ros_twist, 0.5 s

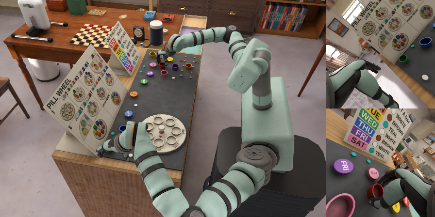R 585 -443 32, 0 0 -100, 81 -59 0, 39, tips 13 14 105, 18 65 105, 4 66 105. L 599 260 116, 0 0 -100, -100 5 0, 81, tips 13 10 103, 18 -89 104, 3 -89 105. Camera 325 713 881, 15 -68 -72, -98 -22 1

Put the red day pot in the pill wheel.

right_twist: {linear: {x: 0.000, y: 0.001, z: -0.003}, angular: {x: 0.00, y: 0.00, z: 0.00}}
right_gripper: {position: 0.018}
right_thumb: {thumb_x: 0.002, thumb_y: 0.025, thumb_z: -0.007}
right_index: {index_x: 0.000, index_y: -0.016, index_z: -0.003}
right_middle: {middle_x: 0.000, middle_y: -0.008, middle_z: -0.002}
left_twist: {linear: {x: 0.000, y: 0.000, z: 0.000}, angular: {x: 0.00, y: 0.00, z: 0.00}}
left_gripper: {position: 0.081}
left_thumb: {thumb_x: 0.000, thumb_y: 0.000, thumb_z: 0.000}
left_index: {index_x: 0.000, index_y: 0.000, index_z: 0.000}
left_middle: {middle_x: 0.000, middle_y: 0.000, middle_z: 0.000}
